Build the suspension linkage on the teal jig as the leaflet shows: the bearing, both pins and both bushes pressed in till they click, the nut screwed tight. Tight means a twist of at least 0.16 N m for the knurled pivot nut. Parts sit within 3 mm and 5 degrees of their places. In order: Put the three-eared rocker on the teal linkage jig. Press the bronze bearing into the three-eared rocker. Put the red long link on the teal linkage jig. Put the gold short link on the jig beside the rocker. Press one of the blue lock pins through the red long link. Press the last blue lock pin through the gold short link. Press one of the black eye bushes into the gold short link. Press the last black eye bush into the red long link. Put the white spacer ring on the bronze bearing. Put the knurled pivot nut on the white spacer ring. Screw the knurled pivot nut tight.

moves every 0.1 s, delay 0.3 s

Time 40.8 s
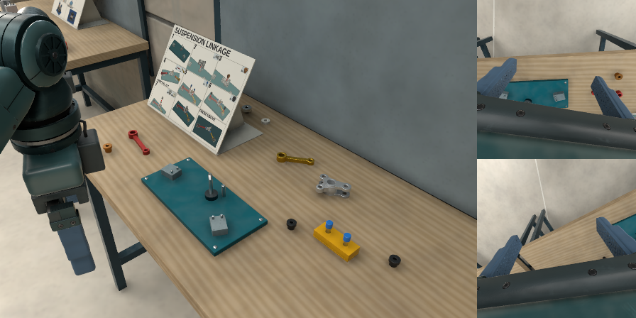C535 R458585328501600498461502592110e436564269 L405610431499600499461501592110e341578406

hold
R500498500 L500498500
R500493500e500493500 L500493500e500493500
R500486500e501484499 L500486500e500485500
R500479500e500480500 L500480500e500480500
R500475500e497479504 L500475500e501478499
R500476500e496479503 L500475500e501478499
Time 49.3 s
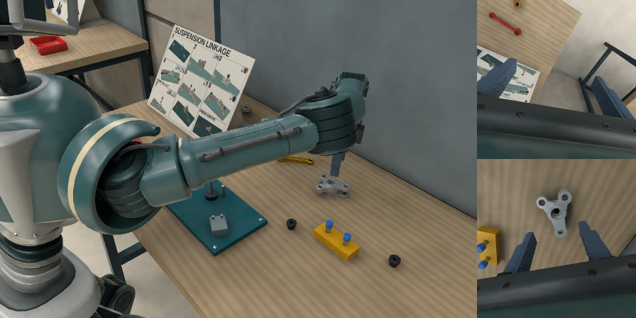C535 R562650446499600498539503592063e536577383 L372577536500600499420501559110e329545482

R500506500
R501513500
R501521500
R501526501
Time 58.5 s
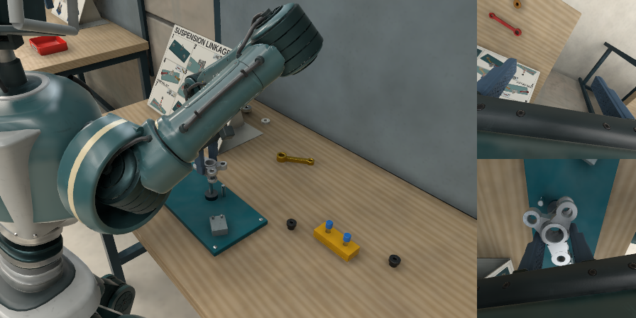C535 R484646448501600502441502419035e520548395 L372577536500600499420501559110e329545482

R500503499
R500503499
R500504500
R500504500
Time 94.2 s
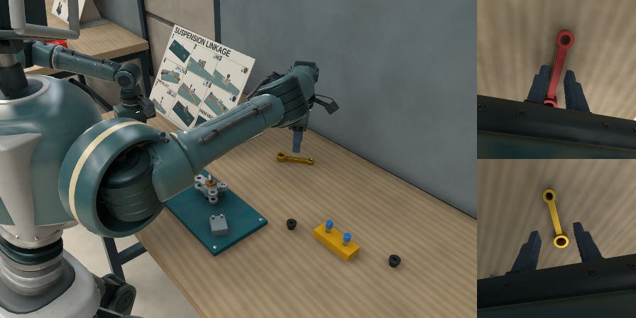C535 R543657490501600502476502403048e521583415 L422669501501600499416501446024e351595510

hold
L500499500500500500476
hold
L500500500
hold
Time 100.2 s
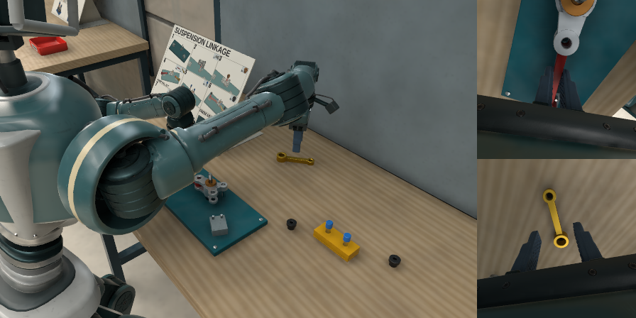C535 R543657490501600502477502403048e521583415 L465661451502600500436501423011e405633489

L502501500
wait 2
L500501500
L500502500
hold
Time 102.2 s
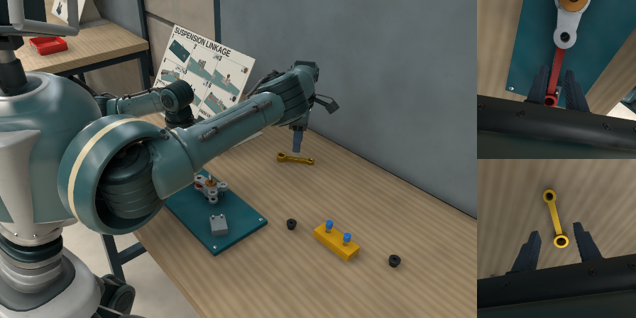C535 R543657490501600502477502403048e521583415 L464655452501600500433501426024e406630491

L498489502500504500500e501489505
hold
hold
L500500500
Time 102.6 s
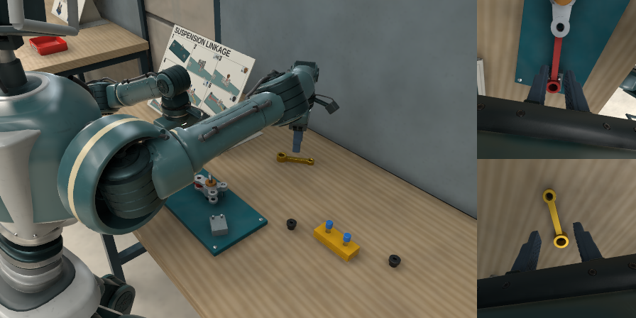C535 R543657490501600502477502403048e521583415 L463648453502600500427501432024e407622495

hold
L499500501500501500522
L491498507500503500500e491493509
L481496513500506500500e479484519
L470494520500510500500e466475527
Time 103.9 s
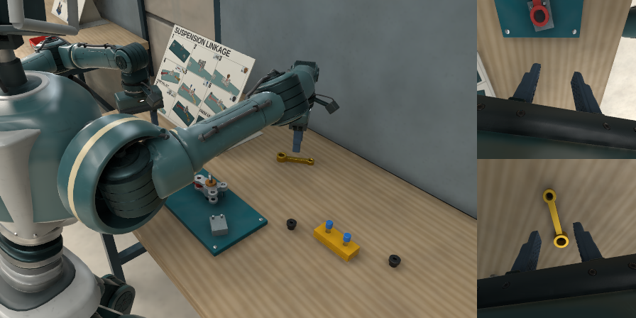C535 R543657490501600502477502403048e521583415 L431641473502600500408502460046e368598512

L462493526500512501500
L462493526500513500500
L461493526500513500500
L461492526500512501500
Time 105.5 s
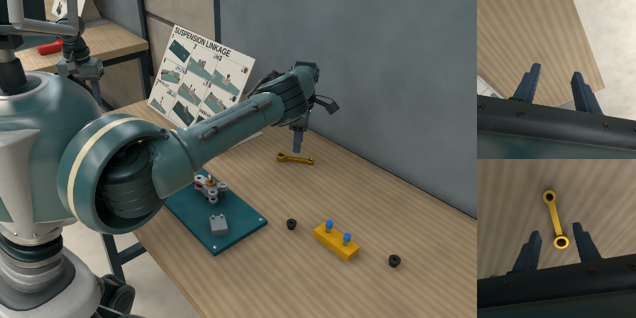C535 R544659490501600502477502403037e521584416 L389633501501600499400501504046e320593494

R504513500
R503515500
R503516500500499500500
R501513500
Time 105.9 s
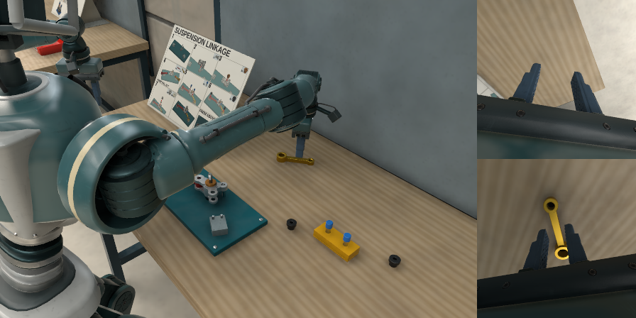C535 R545665490501600502477502403025e521588417 L389633501501600499400501504046e320593494

R500508500
hold
hold
R500500500500500500475
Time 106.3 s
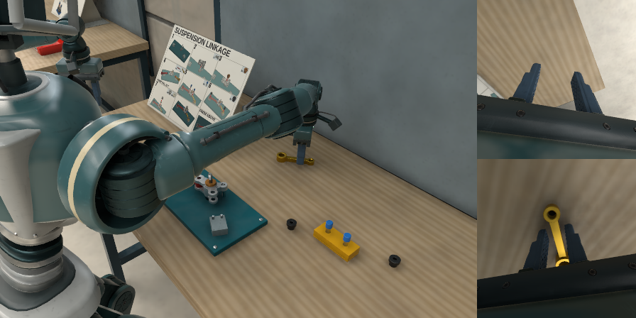C535 R546670490501600502478502402025e520592418 L389633501501600499400501504046e320593494

hold
hold
hold
hold
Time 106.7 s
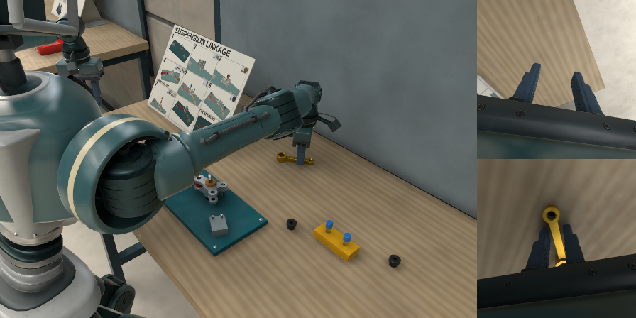C535 R546670490501600502478502402012e520592418 L389633501501600499400501504046e320593494

hold
R500498500 L500498500
R500493500e500492500 L500493500e499492500
R501485500e500484500 L500486500e499483500
R500479500e500479500 L500479500e500479500
R500475500e501477499 L500475500e501479501
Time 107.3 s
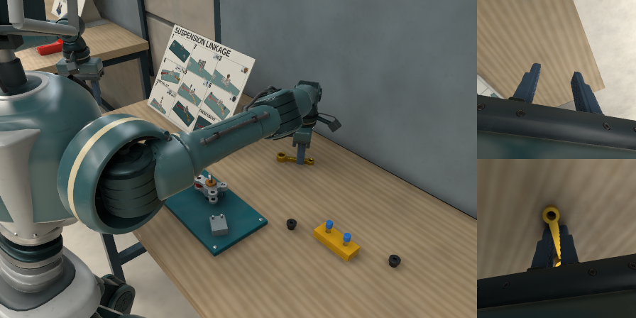C535 R546670490501600502478502402011e520592418 L389633501501600499400501504046e320593494

R500475500e501477498 L500475500e501479500
R500477500e501478499 L500478500e500479500
R500478500e500478500 L500479500e500479500
R500479500e500478500 L500478500e500478500
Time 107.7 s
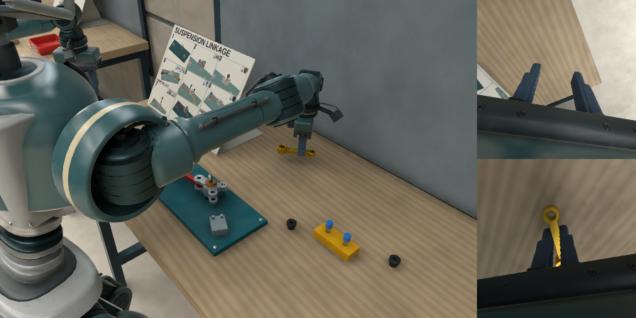C535 R546660490501600502478502402011e520581418 L389623501501600499400501504046e320582495

R499479500e500478500 L500478500e500478500
R499478500e500478500 L500479500e500478500
R500479500e500478500 L500480500e499478499
R500484500e499481501 L500484500e498479499
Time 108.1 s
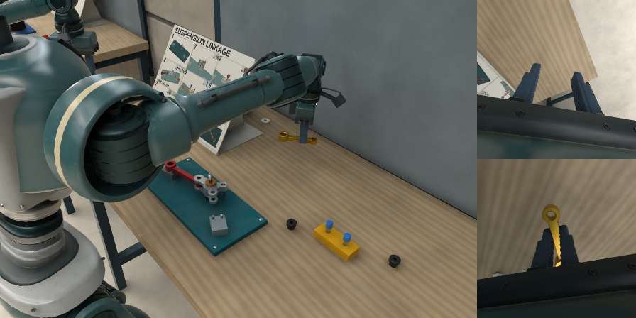C535 R546650490501600502478502402011e520571418 L389613501501600499400501504046e320572495

R500491500e499489501 L500490500e499486499
hold
L500500500
hold
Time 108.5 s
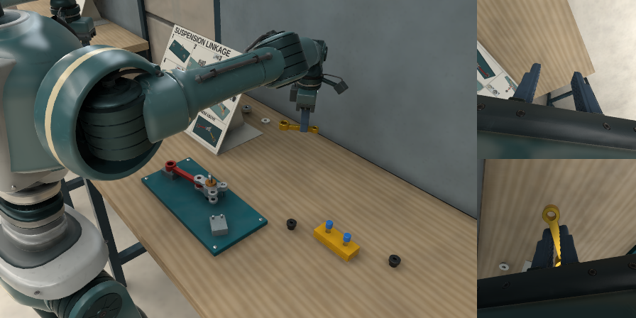C535 R546642490501600502478502402011e520564418 L389605501501600499400501503046e320565494

hold
hold
R496500495500496500500
R492501490500491500500
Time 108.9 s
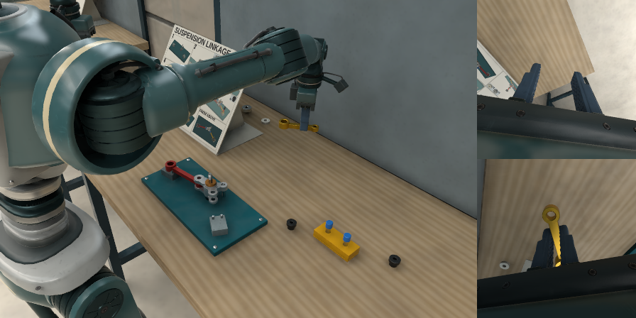C535 R546642490501600502478502402011e520564418 L389605501501600499400501504046e320564494

R488501485500487500500
R485501482500484500500
R483503480500483501500
R483503480500482501500
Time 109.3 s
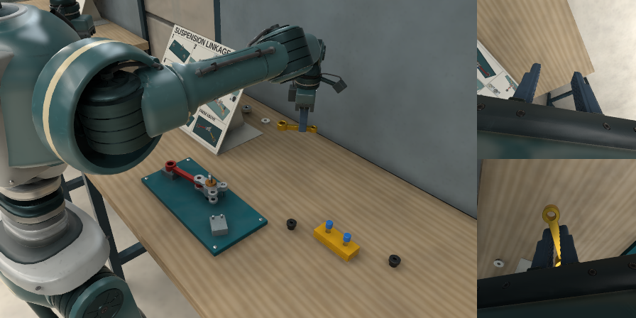C535 R543642487501600502488502401011e524560413 L389605501501600499400501503046e320564494

R482503480500482500500
R482503479500483500500
R483503480500483501500e510501480
R484503480499482501500
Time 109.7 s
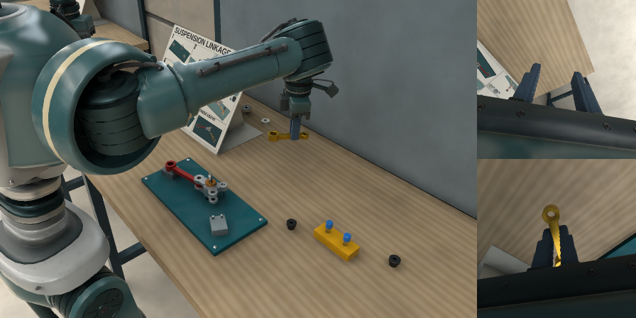C535 R536643479500600502511502401011e528556406 L389604501501600499400501504046e320564494

R484503481499482500500
R484503482500483500500
R483503481500483500500
R483503480500482500500
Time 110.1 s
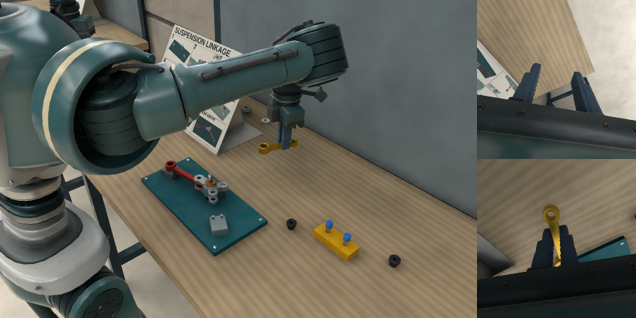C535 R526645468499600502541502409011e533555396 L389604501501600499400501504046e320564494

R483503480500482501500
R483503480500483501500e505504485
R484502480500483500500e505507484
R484502480500483500500
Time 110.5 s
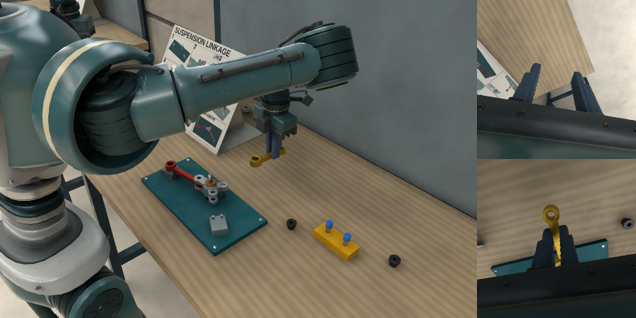C535 R517646459499600502564502423011e535554390 L389604501501600499400501504046e320564494

R484502481499483500500
R482502482499482500500
R482503482500482500500
R482504480500483501500e502506490
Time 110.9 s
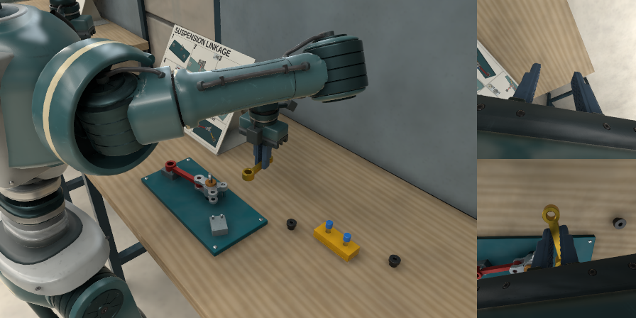C535 R510647450498600502580503441011e537556385 L389605501501600499400501504046e320564494

R482504479500483501500e503511486
R483503480500482500500
R483503480500482500500
R483503480499483500500
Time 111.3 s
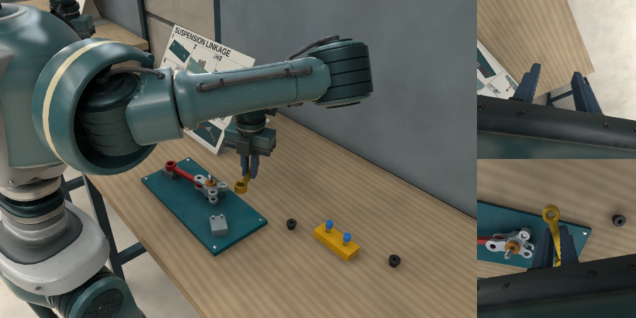C535 R501649439498600501595502468011e538558379 L389604501501600499400501504046e320564494

R483503480499483500500e501507493
R484503482500483500500e502509490
R488503485500486501500e501506492
R492502489500491500500e501504494
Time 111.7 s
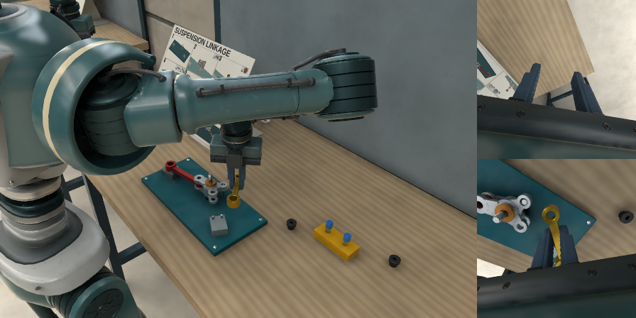C535 R493650428498600500600502495011e539560375 L389604501501600499400501504046e320564494

R496500495500496500500
hold
hold
R500500500
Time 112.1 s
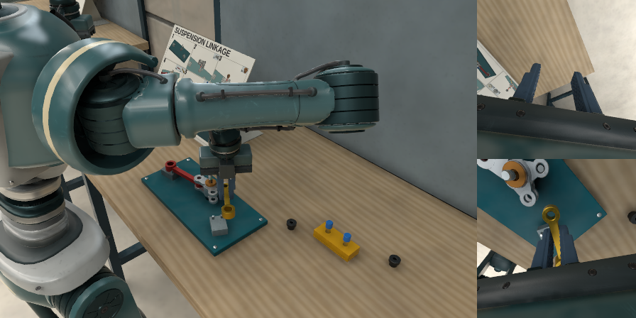C535 R489651421498600500599502513011e539562373 L389604501501600499400501504046e320564494

hold
R498502499500499500500
R496504499500498500500
R494506499500498500500
R493508498500498500500
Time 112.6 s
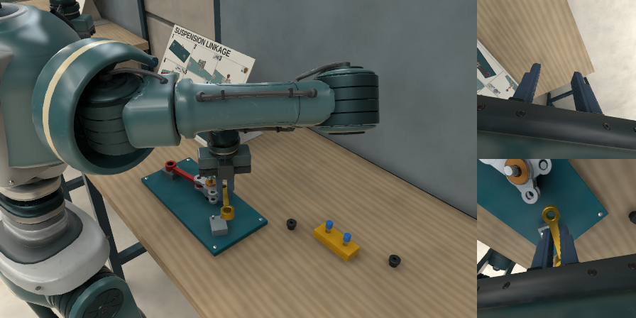C535 R488651421497600500599503513011e539562373 L389604501501600499400501504046e320564494

R493509498500498500500
R493509499500497500500
R493509499
R495509499500498500500
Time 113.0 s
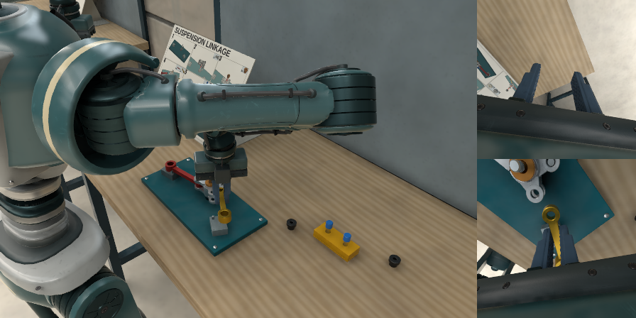C535 R486654421497600500599503517011e539564376 L389604501501600499400501504046e320564494

R497509499e499512500
R498510499e499514498
R499508499e499508500
R500505500e500503500
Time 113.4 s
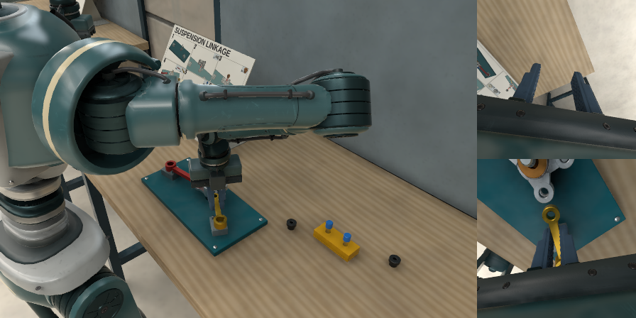C535 R483658420497600499598503520011e538567378 L389604501501600499400501504046e320564494

hold
hold
hold
R500500501
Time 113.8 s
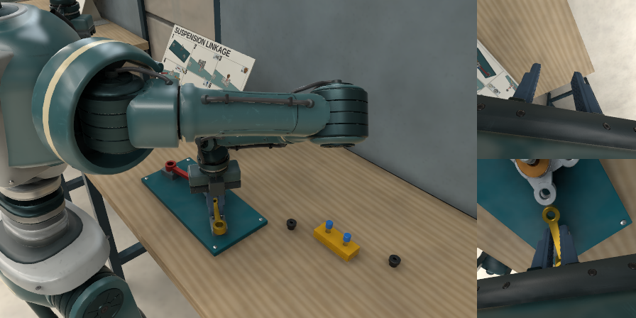C535 R483662420498600499598503520011e538571378 L389604501501600499400501504046e320564494

R500500502
R499500504
R499499504
R499499504
R499500505
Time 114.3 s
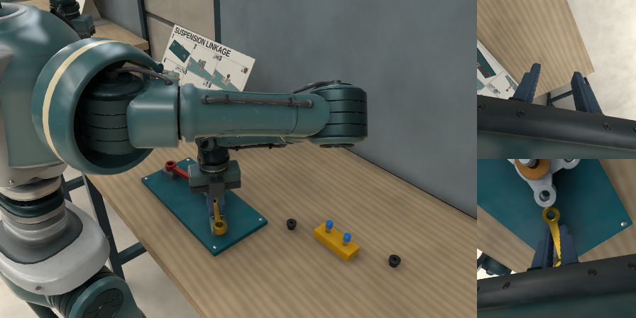C535 R483662421497600499598503520011e538571378 L389604501501600499400501504046e320564494

R499500506
R499500505
R500500505
R500500505
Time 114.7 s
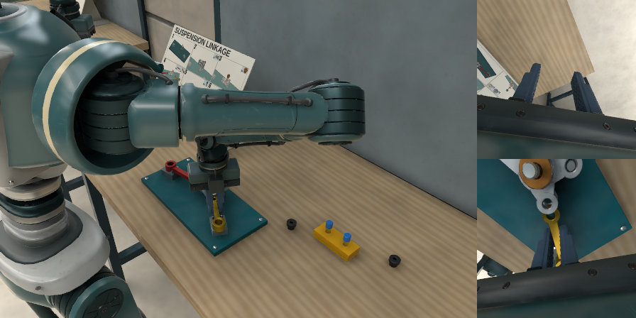C535 R483662422497600499598503520011e538571380 L389604501501600499400501504046e320564494

R499499504
R499499504
R500500504
hold
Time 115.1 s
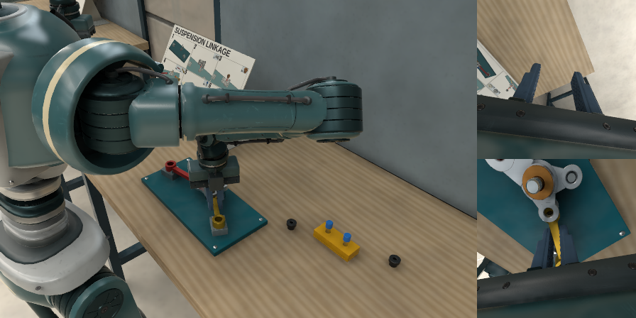C535 R482662425497600499598503520011e537571382 L389604501501600499400501504046e320564494

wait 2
R499499501
hold
R500500501
hold
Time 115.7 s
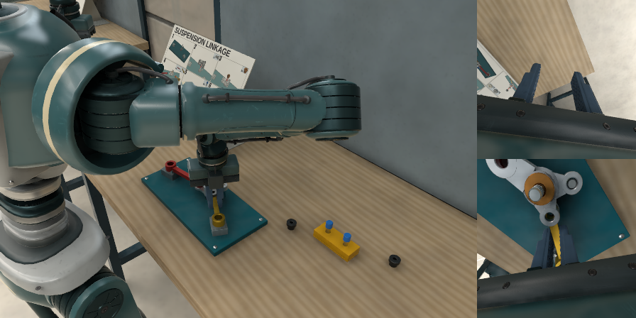C535 R482662426497600499598503520011e537571383 L389604501501600499400501504046e320564494

R500501500
R500501500
hold
hold
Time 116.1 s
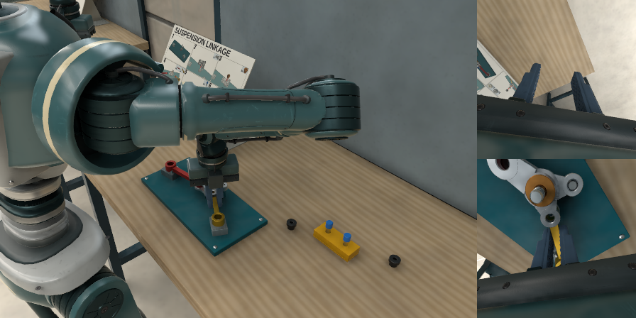C535 R482662426497600499598503520011e537571384 L389604501501600499400501504046e320564494

R500500500500500500514
R500500500500500500513
hold
hold
R500497500
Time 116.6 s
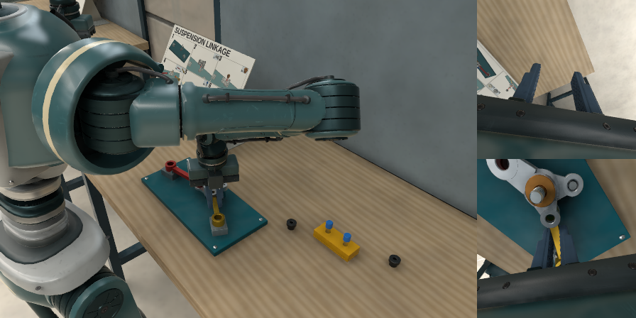C535 R482662426497600499598503520019e537571384 L389604501501600499400501504046e320564494

R500492501
R501485501
R501479500
R500476500
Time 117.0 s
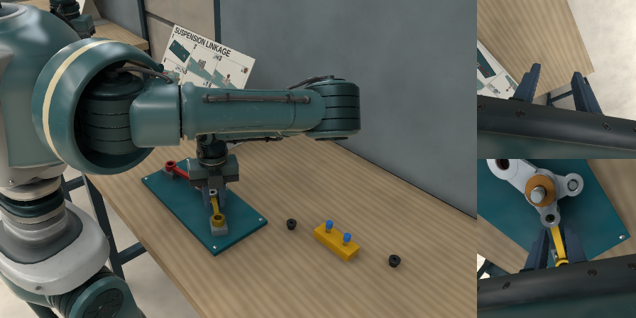C535 R482661426497600499598503520024e537571383 L389604501501600499400501504046e320564494

R500477500
R500480500
R500485499
R500491499
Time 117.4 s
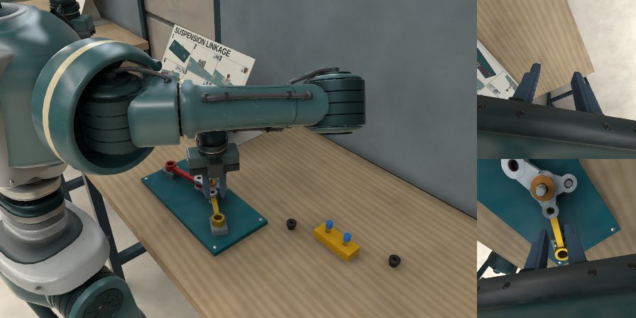C535 R482652427497600500598503520024e538566381 L389604501501600499400501504046e320564494

Re500496501
hold
hold
hold
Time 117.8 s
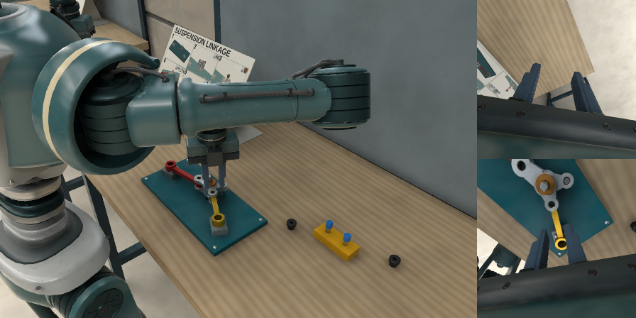C535 R482646426497600500598503520024e538563380 L389604501501600499400501504046e320564494

R509501498500498500506
R521502495500496500500
R532503491500494500500
R540504489500492500500
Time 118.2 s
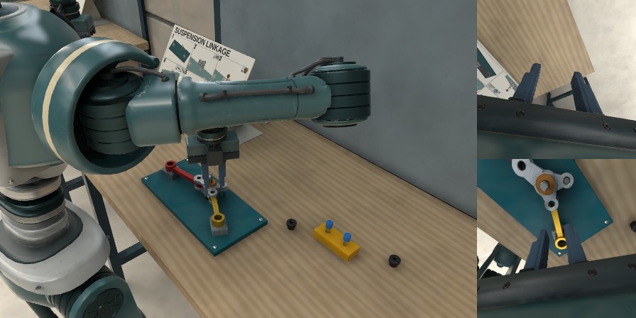C535 R483646426497600499598503521024e538563378 L389604501501600499400501504046e320564494

R542504489500492500500
R543504489500492500500e498496468
R542504488500492500500e497495471
R542504488500492499500
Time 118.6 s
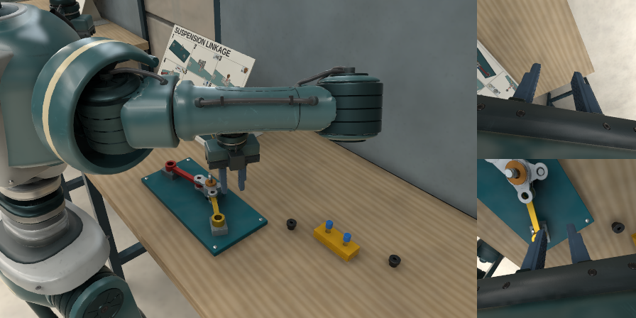C535 R498647422497600499595503530030e539562363 L389604501501600499400501504046e320564494

R542503488500492499500
R541503488500491500500
R540504488500491500500
R540504489500492499500
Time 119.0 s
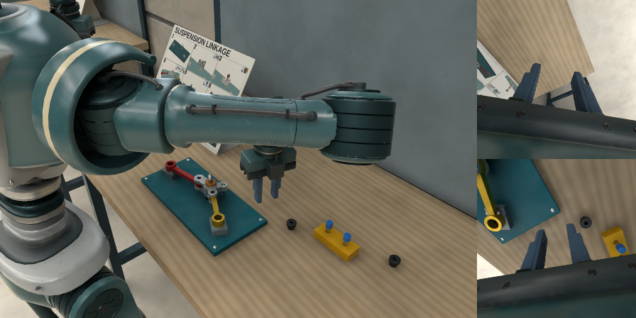C535 R517649416498600499591503542030e537561351 L389604501501600499400501504046e320564494

R540504489500492499500
R539504489500492500500
R531503491500494500500
R521502494500496500500
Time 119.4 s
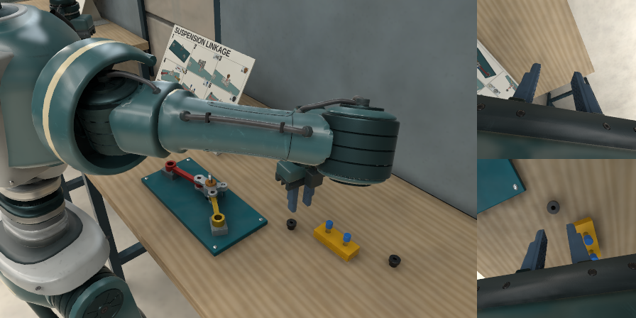C535 R533651411498600499586502552030e536562347 L389604501501600499400501504046e320564494

R510501497
R503500500500499499500
hold
hold
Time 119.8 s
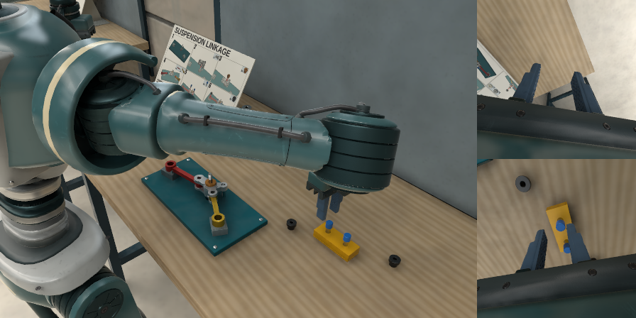C535 R548652407497600499580503560030e536563345 L389604501501600499400501504046e320564494

R500503500500500500495
R500507500
R500511499
R501512499
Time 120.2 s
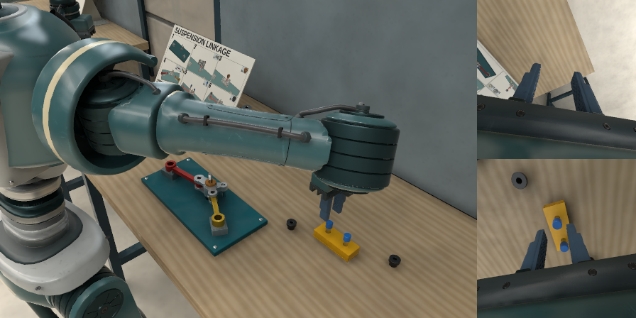C535 R548652407498600499580502560030e536563345 L389604501501600499400501504046e320564494

R501513500
R501514500
R501511500
R500507500
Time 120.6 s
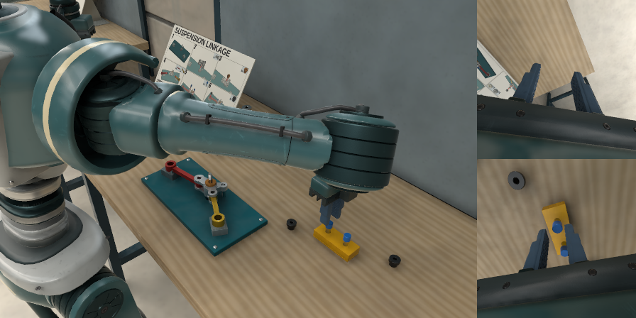C535 R549656407498600499580502560025e536564346 L389604501501600499400501504046e320564494

R500503500
hold
hold
R500500500500500500475
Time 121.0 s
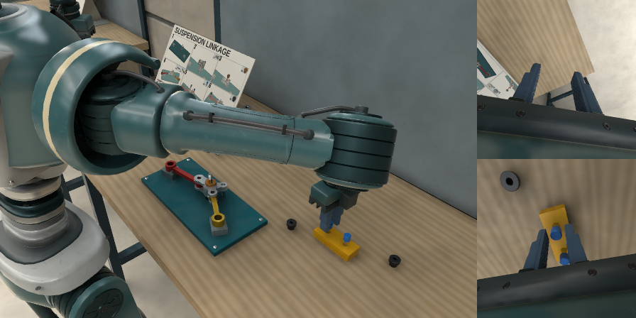C535 R549661407498600499580502560025e537565349 L389604501501600499400501504046e320564494

hold
hold
hold
hold
hold
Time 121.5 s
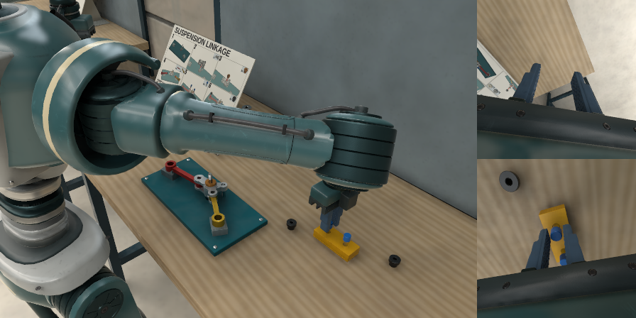C535 R549661407498600499580502560015e537566349 L389604501501600499400501504046e320564494

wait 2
R500496500
R500492500
R500490500
R500490500
R500491501
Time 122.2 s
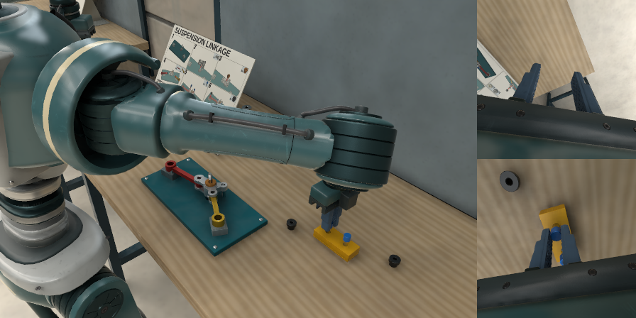C535 R549660407498600499580502560015e537565348 L389604501501600499400501504046e320564494

R499490501
R500486500
R500482500
R494479503
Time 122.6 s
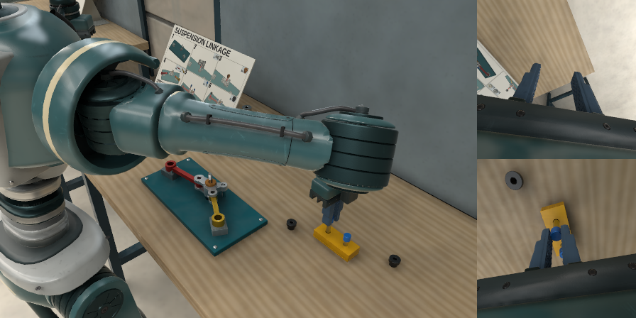C535 R549656407498600499580502560015e536564346 L389604501501600499400501504046e320564494

R488479508
R480485512
R474492515
R471495517
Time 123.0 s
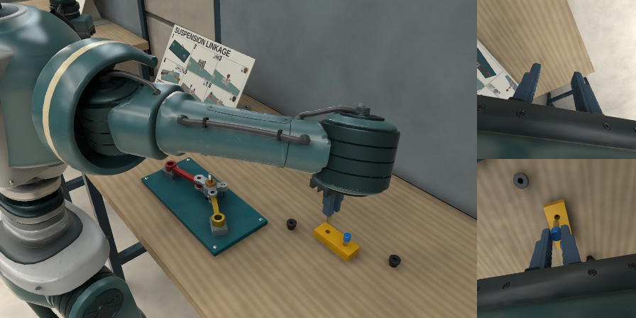C535 R547648408498600499580502560015e535562344 L389604501501600499400501504046e320564494

R470495517
R470495517
R470496517
R470496518e504495521
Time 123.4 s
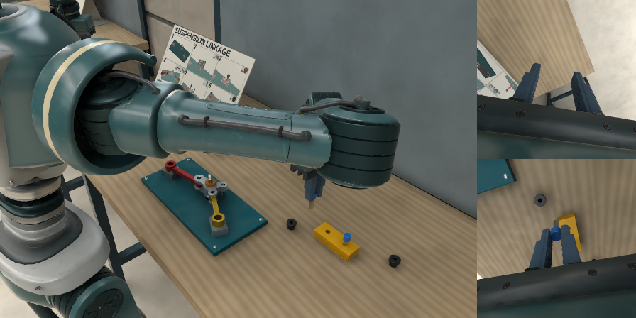C535 R537644414498600499580502560015e536562347 L389604501501600499400501504046e320564494

R471496518e504494523
R470495518e503495523
R469495517
R470495517
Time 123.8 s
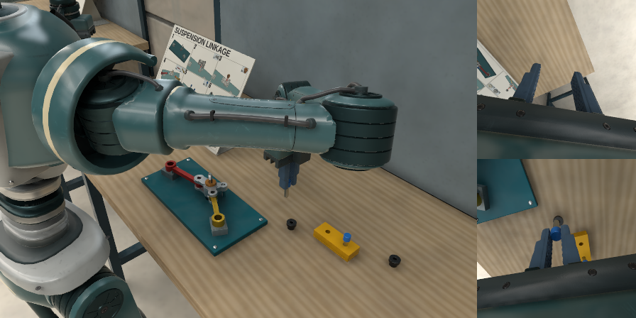C535 R524642421498600499580502560015e538561355 L389604501501600499400501504046e320563494

R471495517
R471496516
R470495517
R470495518
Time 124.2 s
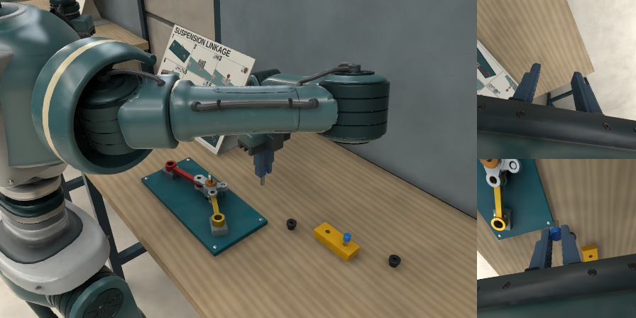C535 R508640430498600499580502560015e539559369 L389604501501600499400501504046e320563494

R470495518e495494532
R470496517
R469498515
R468504512
